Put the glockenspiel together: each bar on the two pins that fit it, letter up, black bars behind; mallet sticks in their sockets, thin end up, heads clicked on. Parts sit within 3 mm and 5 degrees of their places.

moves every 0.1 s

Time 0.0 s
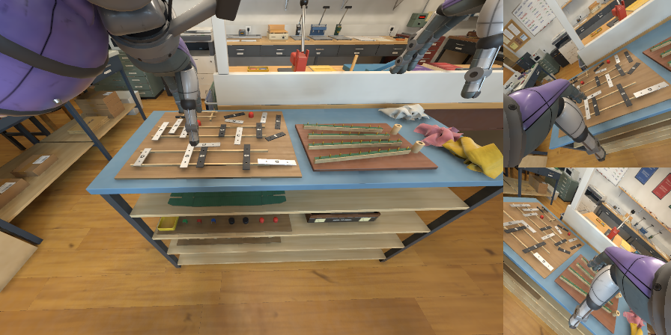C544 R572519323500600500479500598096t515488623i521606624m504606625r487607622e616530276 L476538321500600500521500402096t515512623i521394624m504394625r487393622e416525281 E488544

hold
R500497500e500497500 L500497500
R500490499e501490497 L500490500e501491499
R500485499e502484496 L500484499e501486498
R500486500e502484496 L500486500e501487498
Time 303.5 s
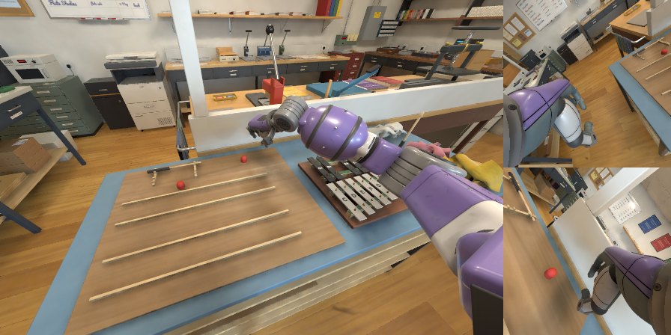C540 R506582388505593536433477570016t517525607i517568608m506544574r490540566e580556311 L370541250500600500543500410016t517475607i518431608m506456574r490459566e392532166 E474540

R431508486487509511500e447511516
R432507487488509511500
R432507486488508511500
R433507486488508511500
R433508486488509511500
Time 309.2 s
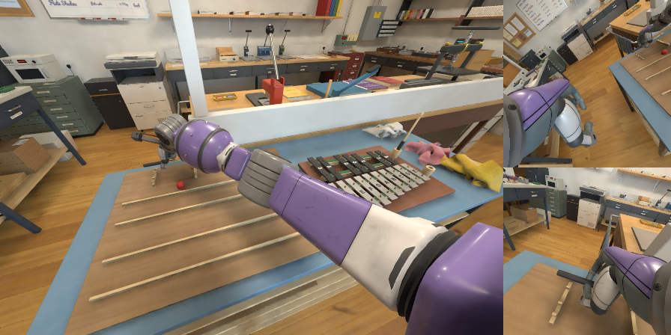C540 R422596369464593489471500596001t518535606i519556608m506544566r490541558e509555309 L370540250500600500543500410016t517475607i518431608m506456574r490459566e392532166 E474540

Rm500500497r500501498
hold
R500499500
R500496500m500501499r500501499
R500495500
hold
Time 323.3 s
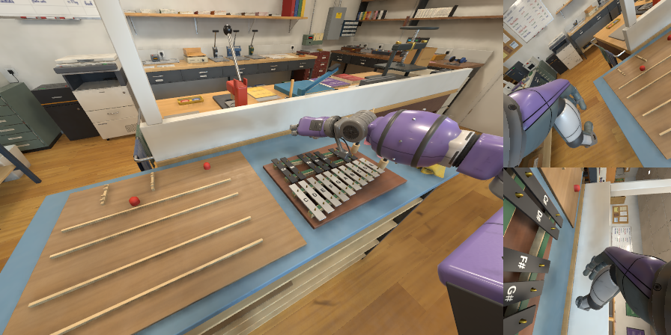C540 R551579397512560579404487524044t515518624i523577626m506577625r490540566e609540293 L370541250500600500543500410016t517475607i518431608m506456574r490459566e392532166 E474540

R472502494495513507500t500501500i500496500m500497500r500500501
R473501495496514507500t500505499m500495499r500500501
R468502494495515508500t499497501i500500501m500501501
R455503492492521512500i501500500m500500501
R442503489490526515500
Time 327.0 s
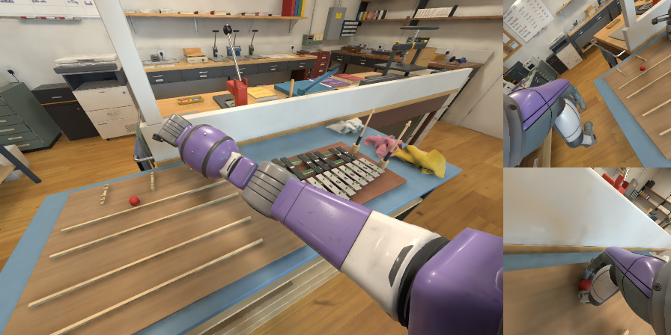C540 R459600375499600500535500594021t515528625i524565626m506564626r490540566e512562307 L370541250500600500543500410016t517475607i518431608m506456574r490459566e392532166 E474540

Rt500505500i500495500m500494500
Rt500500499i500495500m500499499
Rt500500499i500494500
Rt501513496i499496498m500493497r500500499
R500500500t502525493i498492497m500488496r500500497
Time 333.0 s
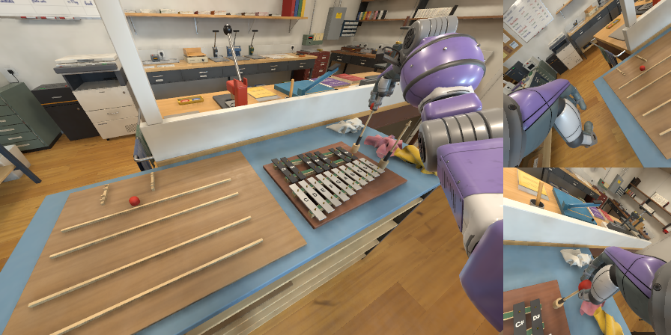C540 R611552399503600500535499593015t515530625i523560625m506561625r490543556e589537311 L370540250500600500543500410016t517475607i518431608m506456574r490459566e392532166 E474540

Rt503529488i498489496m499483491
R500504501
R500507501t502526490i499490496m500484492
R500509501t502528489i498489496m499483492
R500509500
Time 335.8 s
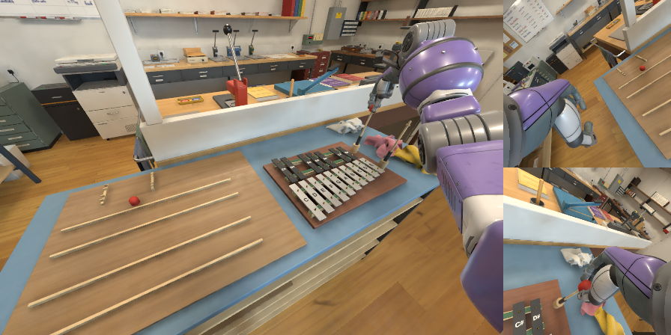C540 R611554399503600500535499594019t515528625i524561625m507563626r490543556e589538311 L370540250500600500543500410016t517475607i518431608m506456574r490459566e392532166 E474540

Rt500499500i500503500m500502500
Rt500498500i500503500m500503500
Rt500493499i500508500m500508499r500499504
Rt500492499i500509500m500509499r500499505
Ri500508500m500507500r500499505
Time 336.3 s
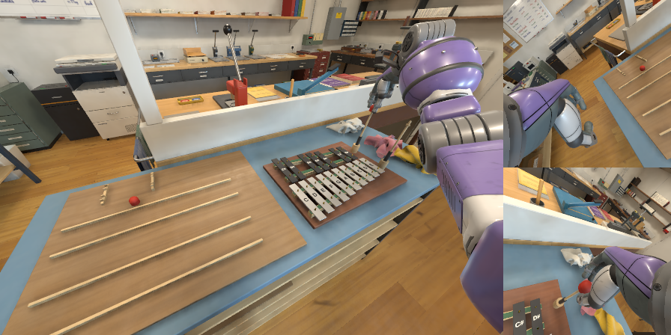C540 R611554399503600500535499594036t515521624i524571625m506572625r490542560e589538311 L370540250500600500543500410016t517475607i518431608m506456574r490459566e392532166 E474540

Rt500498500r500499505
Rr500499505
Rr500499504
R500497500
R500492500
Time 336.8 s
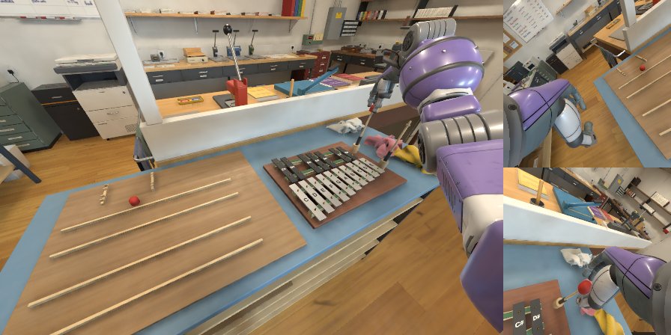C540 R611553399503600500535499594039t515520624i524574625m507574625r490540566e589537311 L370540250500600500543500410016t517475607i518431608m506456574r490459566e392532166 E474540

R500485500
R500481500
R493481498500498500500
R482485494500496500500
R467494489500492500500e509514494
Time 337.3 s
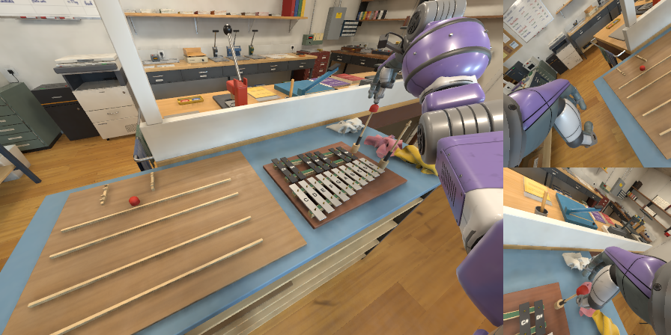C540 R606545398502600500532499595039t515520624i524574625m507574625r490540566e588534312 L370540250500600500543500410016t517475607i518431608m506456574r490459566e392532166 E474540

R451504483499487500500
R440512479499483500500
R435515478499482501500
R435515477499482501500
R434516477499482501500
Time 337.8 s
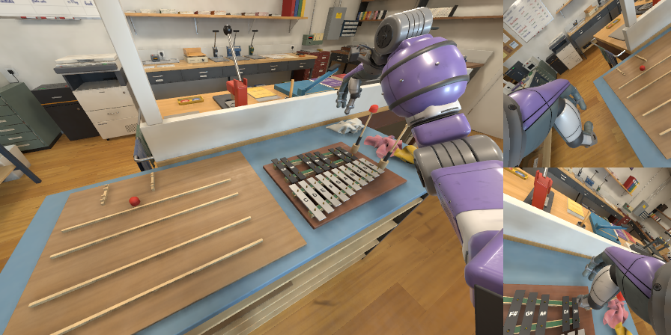C540 R579550389503600501507499600039t515520624i524574625m506574625r490540566e592547307 L370541250500600500543500410016t517475607i518431608m506456574r490459566e392532166 E474540

R433517477499482501500
R433516478499482501500
R432516477499482501500
R432516477499482501500
R433516477499482501500
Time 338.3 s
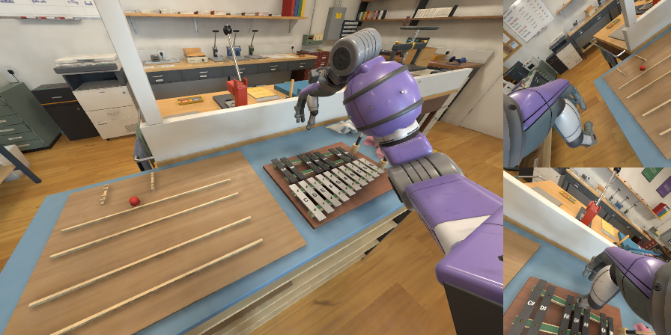C540 R542559376503600501473499596039t515520624i524574625m506574625r490540566e585557308 L370541250500600500543500410016t517475607i518431608m506456574r490459566e392532166 E474540

R435516478499483501500
R433516477499482501500
R435515478499483501500
R435515478499483501500
R433516478499482501500
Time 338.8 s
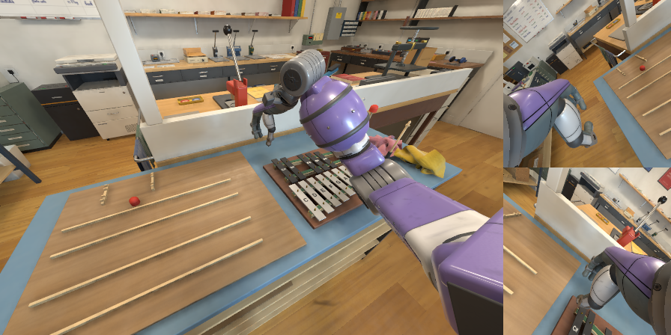C540 R508567365502600501445500583039t515520624i524574625m506574625r490540566e571565312 L370541250500600500543500410016t517475607i518431608m506456574r490459566e392532166 E474540

R435515479500482501500
R433515478500482500500
R435515478500483500500
R435515478500483501500
R435516478499483501500
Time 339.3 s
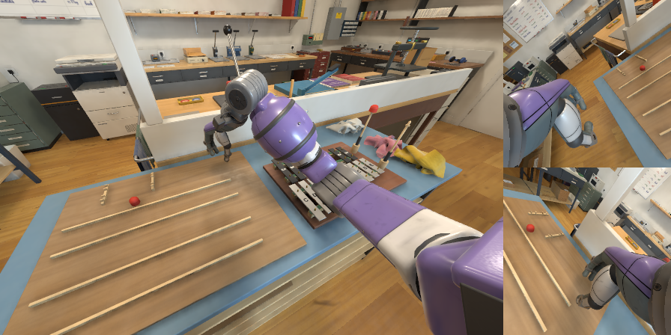C540 R475575354501600501422501563039t515520624i524574625m506574625r490540566e551568314 L370541250500600500543500410016t517475607i518431608m506456574r490459566e392532166 E474540

R434515477500482501500
R434515477500482501500
R435515478500483501500
R434515478500483501500
R433515478500483501500
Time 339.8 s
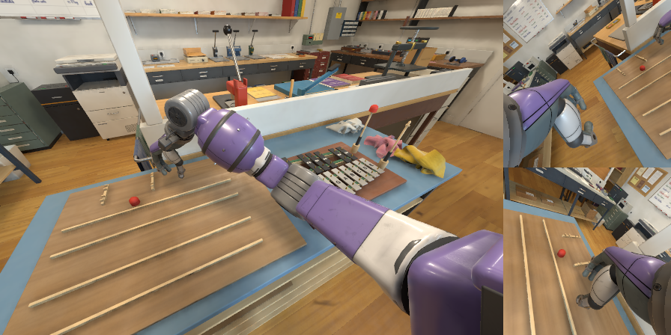C540 R441582342501600500406501535039t515520624i524574625m506574625r490540566e527567311 L370541250500600500543500410016t517475607i518431608m506456574r490459566e392532166 E474540

R436515479500483501500
R437515478500482501500e453478489
R444516481500484501500e460473491
R457517486500489501500e470475492
R474514493500494501500e481484494
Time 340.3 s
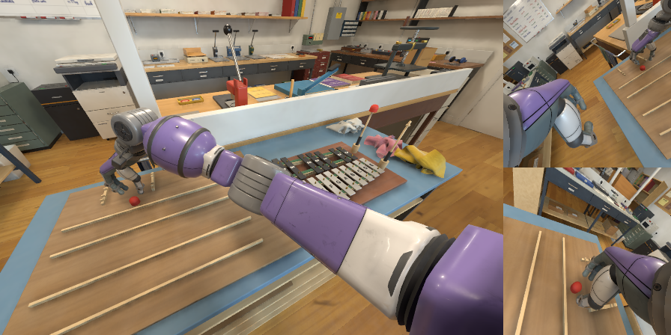C540 R415589333501600500401501511039t515520624i524574625m506574625r490540566e505556306 L370541250500600500543500410016t517475607i518431608m506456574r490459566e392532166 E474540

R489507498e492493497
hold
hold
hold
R500500500
R500501500
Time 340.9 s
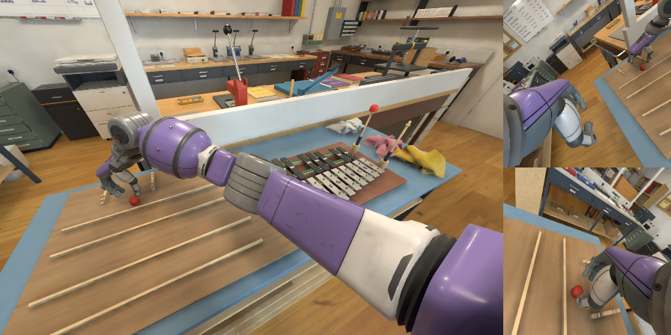C540 R412591333500600500400500510039t515520624i524574625m506574625r490540566e503554305 L370541250500600500543500410016t517475607i518431608m506456574r490459566e392532166 E474540

R500507501e502501501
R500514501e503501502
R500516501e504501501
R500514500e503502500
R500514500e502502500
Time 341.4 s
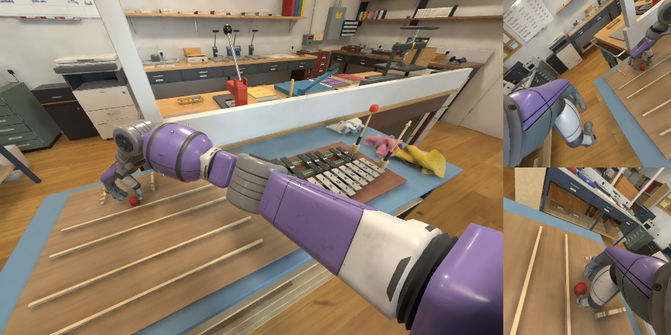C540 R412596333500600500400500510039t515520624i524574625m506574625r490540566e504555305 L370540250500600500543500410016t517475607i518431608m506456574r490459566e392532166 E474540

R500513500e502503499
R500508501e502501499
hold
R500500500501500500500
R500500500
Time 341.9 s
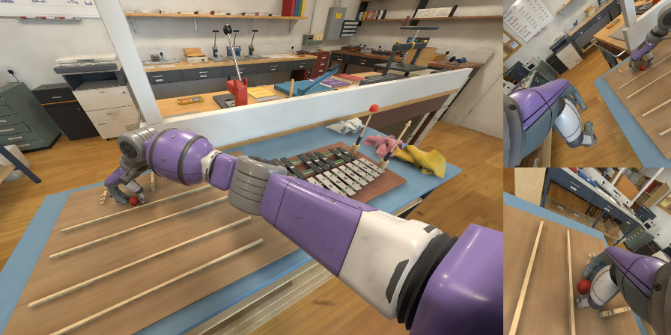C540 R412600333500600500400500510039t515520624i524574625m507574625r490540566e504555305 L370540250500600500543500410016t517475607i518431608m506456574r490459566e392532166 E474540

hold
Rt500503500i500498500m500497500
R499500500t500505500i500496500m500495500
Rm500495500
Rt500504500i500496500m500495500e501495502
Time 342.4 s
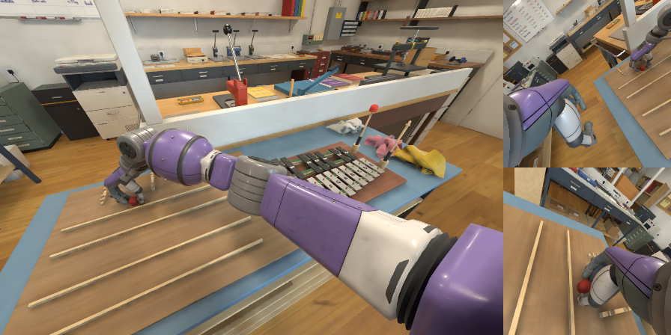C540 R412600333500600501400500510031t515524624i524570625m506570625r490540566e504555305 L370540250500600500543500410016t517475607i518431608m506456574r490459566e392532166 E474540

R499499500t500504500i500496500m500495500
R500499500t500504500i500496500m500495500
Rt500504500i500496500m500495500e502496503
R500499499t500504500i500496500m500495500
R500497500t500504500i500496500m500499500
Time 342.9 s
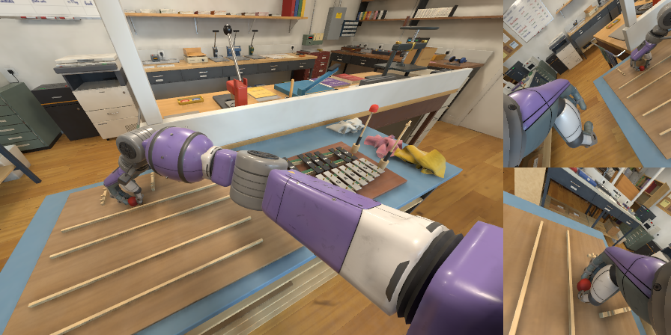C540 R412600333500600501400500510020t516529624i524565625m506562626r490540566e505553306 L370541250500600500543500410016t517475607i518431608m506456574r490459566e392532166 E474540

R500494500t499499500i500496500e501493503
R500490500t500506498i499498499m500496498e502489505
R500485500t502517495i498494498m499491497r500500497e502486506
R500482500t502521493i498492497m499490496e502486505
R500487500r500500497e501490503
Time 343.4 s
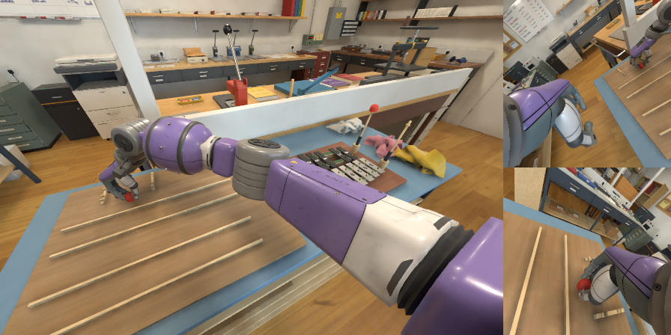C540 R411594333500600501400500510016t516531624i523563625m506560625r490541564e506547309 L370540250500600500543500410016t517475607i518431608m506456574r490459566e392532166 E474540

R500495500t502519494i499490497m500490496r500500497e501495501
Ri499489497
Rt501520493r500500497
R501498500t501521493r500500497
R509490501t501522492i498489496m499490495
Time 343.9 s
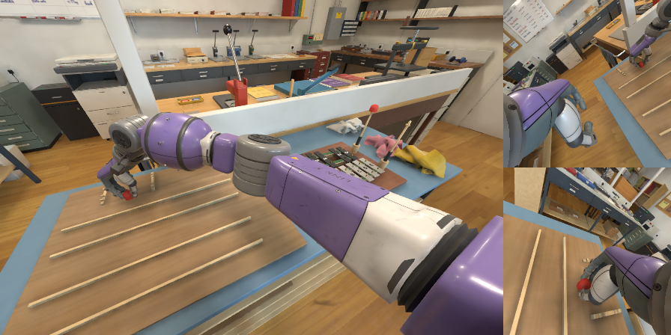C540 R411593333500600501400500510015t516531624i524563625m506560625r490541560e506546309 L370541250500600500543500410016t517475607i518431608m506456574r490459566e392532166 E474540

R520481504500502500500t502522492m499489495r500501497
R538479508500505501500t502524492i498488496
R554482511499508500500t503526490i498487495m500487494
R563486512499510500500r500501499e565496523
R566487512499510500500
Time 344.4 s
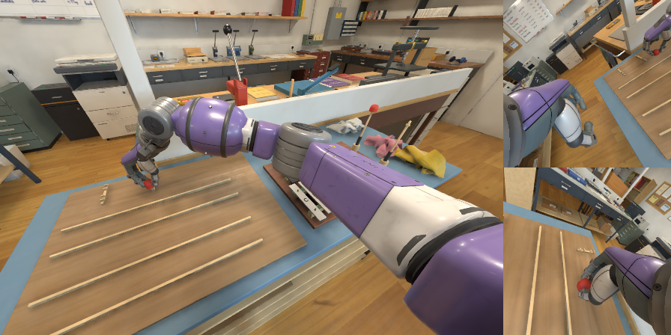C540 R432584337499600501402499520015t516532624i524563625m507560625r490542556e529545319 L370541250500600500543500410016t517475607i518431608m506456574r490459566e392532166 E474540

R566488511499509500500r500501499
R567488512499509500500
R567488512499509499500
R568487513499509499500
R567488512499509499500e559490490
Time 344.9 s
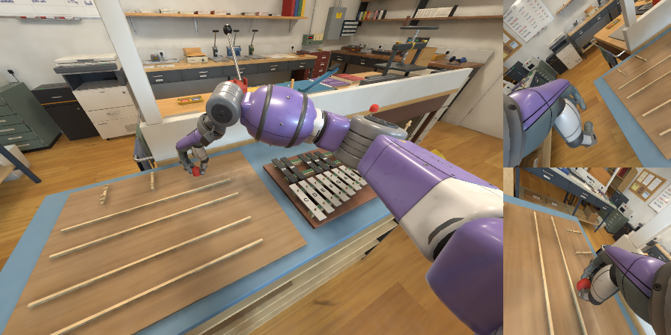C540 R466577343499600501407499536015t516532624i524563625m507560625r490543555e562543321 L370540250500600500543500410016t517475607i518431608m506456574r490459566e392532166 E474540

R566488512500509500500
R566487513500510500500
R566488513499510500500
R568488513499509499500
R567488512499509499500
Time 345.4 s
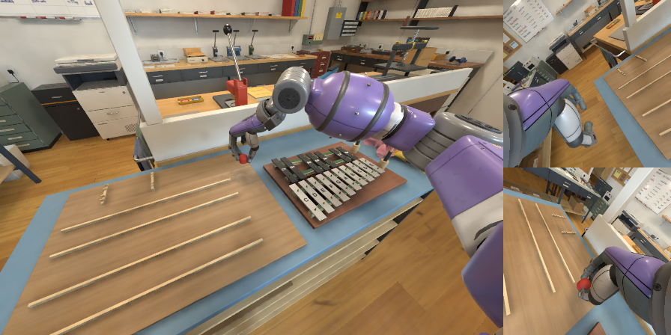C540 R496572348498600501413498549015t516532624i524563625m507560625r490543555e590539310 L370540250500600500543500410016t517475607i518431608m506456574r490459566e392532166 E474540

R566487512500509500500
R565487512500509500500
R567487513500509500500
R566488512499510500500
R566488512500510499500
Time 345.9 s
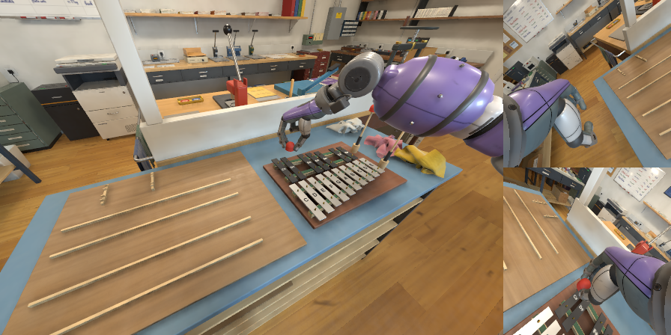C540 R534564355498600501423498564015t516532624i524563625m507560625r490543555e609533293 L370540250500600500543500410016t517475607i518431608m506456574r490459566e392532166 E474540

R565488512500509499500
R567487513500509500500
R566487513500509500500
R566488512500510500500
R565488512500510500500e508496485
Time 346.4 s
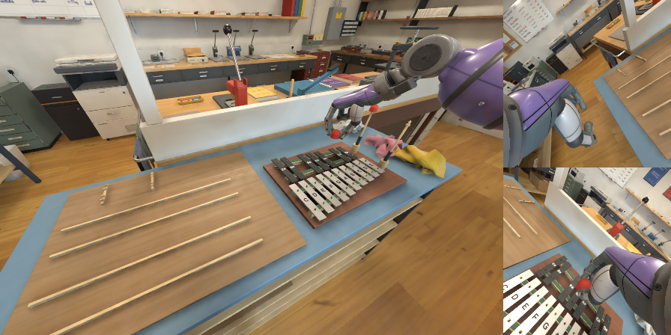C540 R568558361498600502435498576015t516532624i524563625m507560625r490543555e618527279 L370540250500600500543500410016t517475607i518431608m506456574r490459566e392532166 E474540

R567487512500510499500e505499491
R566487512500509499500e502501496
R566488512500509499500
R566488513500509500500
R564488513500510500500
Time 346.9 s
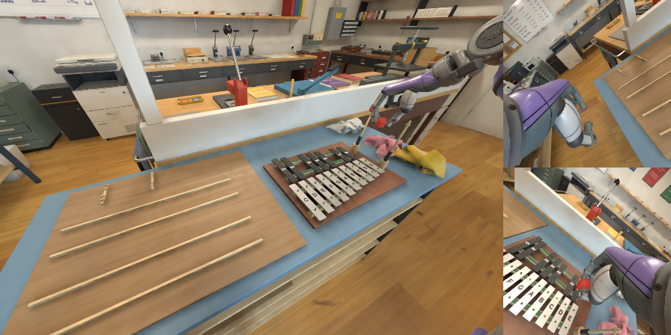C540 R602552367498600502448498585015t516532624i524563625m507560625r490543555e619527278 L370540250500600500543500410016t517475607i518431608m506456574r490459566e392532166 E474540

R561490512500510499500
R550495510500508499500
R537499508500505499500
R521501505
hold
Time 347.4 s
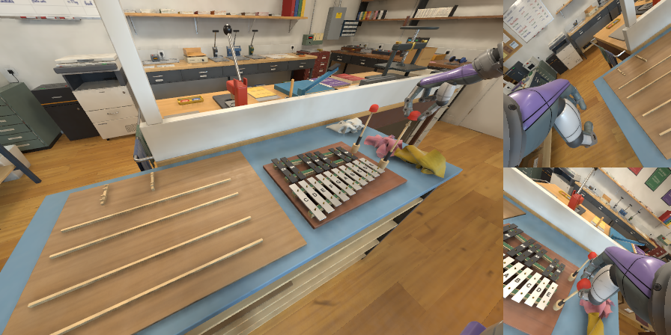C540 R625549371498600502458497591015t516532624i524563625m507560625r490543555e614528286 L370540250500600500543500410016t517475607i518431608m506456574r490459566e392532166 E474540

hold
hold
R499501502501500498500
R499502503501500497500
R499502502
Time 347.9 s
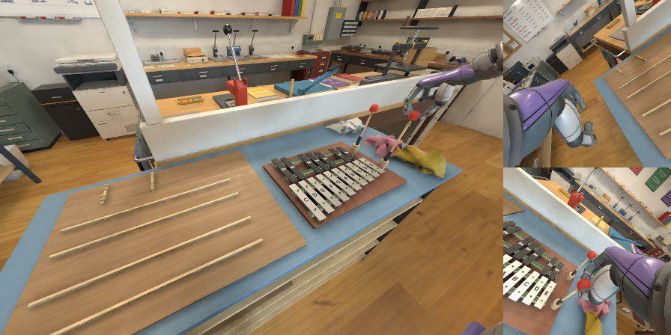C540 R625549372500600503458498591015t516532624i524563625m507560625r490543555e614528286 L370540250500600500543500410016t517475607i518431608m506456574r490459566e392532166 E474540

hold
hold
hold
R501501500500500501500
R501501500500500502500
R501502500
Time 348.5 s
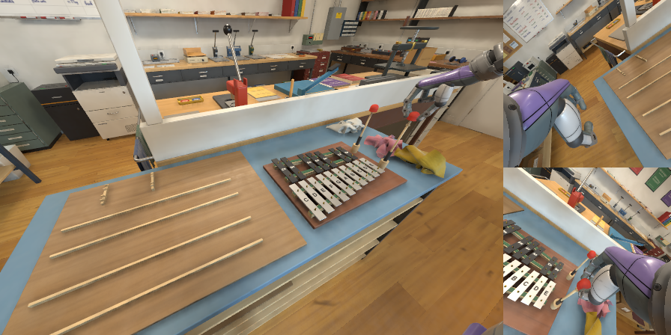C540 R625550372500600503458498591015t516532624i524563625m507560625r490543555e614528286 L370540250500600500543500410016t517475607i518431608m506456574r490459566e392532166 E474540

R500503500
R500504500
R500504500
R500504500
R500504500
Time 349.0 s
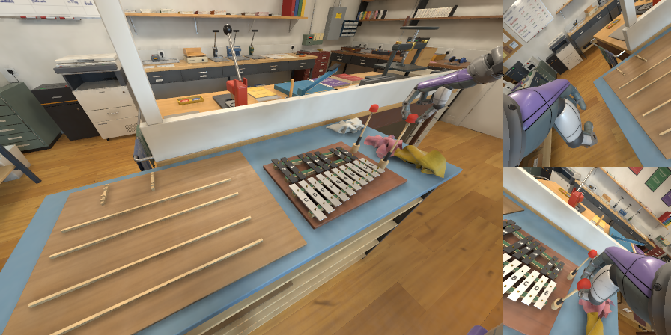C540 R625552372500600503458497591015t516532624i524563625m507560625r490543555e615528285 L370540250500600500543500410016t517475607i518431608m506456574r490459566e392532166 E474540

hold
hold
hold
R501505500
R501508500
R501509500499500500500
